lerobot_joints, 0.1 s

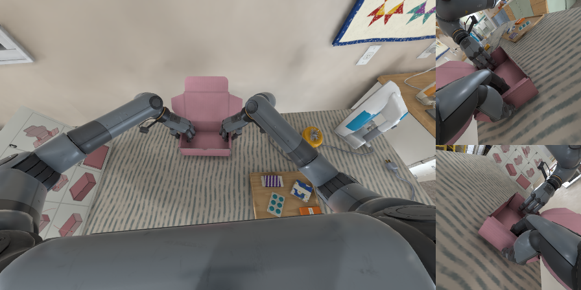R joints 20 28 -27 100 64 -79 -53, 509 -93 950, 1 0 -100, 3 100 0, 9, tips 17 36 123, 25 63 125, 6 61 124, -14 60 121. L joints 41 49 -53 93 94 -63 -62, 525 117 946, 0 0 -100, 14 99 0, 17, tips 17 -33 123, 25 -67 125, 6 -67 124, -14 -65 121. Torso joints 813. Base. Head -5 59. Camera 119 -5 1552, 51 -4 -86, -8 -100 0
{"right_j1.pos": 19.8, "right_j2.pos": 28.4, "right_j3.pos": -27.1, "right_j4.pos": 100.3, "right_j5.pos": 64.1, "right_j6.pos": -79.4, "right_j7.pos": -52.5, "right_grip.pos": 9, "right_thumb_x.pos": 16.9, "right_thumb_y.pos": 36.5, "right_thumb_z.pos": 122.6, "right_index_x.pos": 24.9, "right_index_y.pos": 62.5, "right_index_z.pos": 125.2, "right_middle_x.pos": 5.6, "right_middle_y.pos": 61.4, "right_middle_z.pos": 124.2, "right_ring_x.pos": -13.7, "right_ring_y.pos": 60.0, "right_ring_z.pos": 121.3, "left_j1.pos": 40.5, "left_j2.pos": 48.7, "left_j3.pos": -52.9, "left_j4.pos": 93.1, "left_j5.pos": 94.2, "left_j6.pos": -63.5, "left_j7.pos": -62.4, "left_grip.pos": 18, "left_thumb_x.pos": 16.7, "left_thumb_y.pos": -33.2, "left_thumb_z.pos": 122.5, "left_index_x.pos": 25.3, "left_index_y.pos": -66.5, "left_index_z.pos": 124.9, "left_middle_x.pos": 5.6, "left_middle_y.pos": -66.7, "left_middle_z.pos": 124.2, "left_ring_x.pos": -14.2, "left_ring_y.pos": -65.2, "left_ring_z.pos": 120.6, "t1.pos": 812.9, "forward.pos": 0.0, "left.pos": 0.0, "turn_left.pos": 0.0, "pan.pos": -4.5, "tilt.pos": 59.2}

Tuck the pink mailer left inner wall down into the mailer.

{"right_j1.pos": 18.8, "right_j2.pos": 29.6, "right_j3.pos": -25.1, "right_j4.pos": 108.9, "right_j5.pos": 63.2, "right_j6.pos": -82.2, "right_j7.pos": -43.7, "right_grip.pos": 26, "right_thumb_x.pos": 16.9, "right_thumb_y.pos": 25.5, "right_thumb_z.pos": 122.6, "right_index_x.pos": 25.9, "right_index_y.pos": 71.5, "right_index_z.pos": 124.2, "right_middle_x.pos": 5.6, "right_middle_y.pos": 71.4, "right_middle_z.pos": 123.2, "right_ring_x.pos": -14.7, "right_ring_y.pos": 69.0, "right_ring_z.pos": 121.3, "left_j1.pos": 40.6, "left_j2.pos": 48.8, "left_j3.pos": -52.9, "left_j4.pos": 93.1, "left_j5.pos": 94.2, "left_j6.pos": -63.5, "left_j7.pos": -62.4, "left_grip.pos": 0, "left_thumb_x.pos": 19.9, "left_thumb_y.pos": -58.4, "left_thumb_z.pos": 112.4, "left_index_x.pos": 23.3, "left_index_y.pos": -48.1, "left_index_z.pos": 119.0, "left_middle_x.pos": 5.6, "left_middle_y.pos": -59.0, "left_middle_z.pos": 121.2, "left_ring_x.pos": -14.3, "left_ring_y.pos": -62.7, "left_ring_z.pos": 120.0, "t1.pos": 813.1, "forward.pos": 0.0, "left.pos": 0.0, "turn_left.pos": 0.0, "pan.pos": -4.4, "tilt.pos": 59.0}
